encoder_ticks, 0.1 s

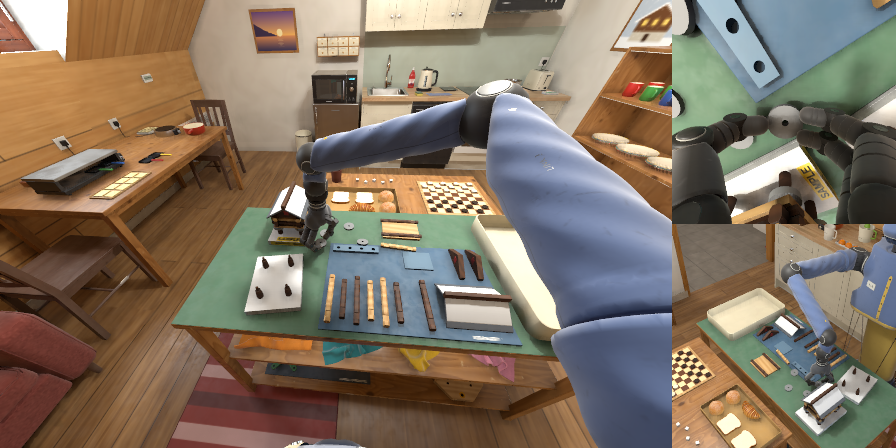R joints 101 9 -113 91 -69 10 31, 763 72 850, 0 0 -100, -78 62 0, 34, tips 0 -30 158, 15 27 160, -15 27 160. Torso joints 652. Base. Camera 143 -28 1480, 76 5 -65, 4 -100 -2
3201,2145,760,3087,1259,2164,2397,34,0,-30,158,15,27,160,-15,27,160,652,0,0,2048

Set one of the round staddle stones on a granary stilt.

3205,2146,762,3086,1256,2170,2395,20,0,-22,155,15,20,158,-15,20,158,651,0,0,2048
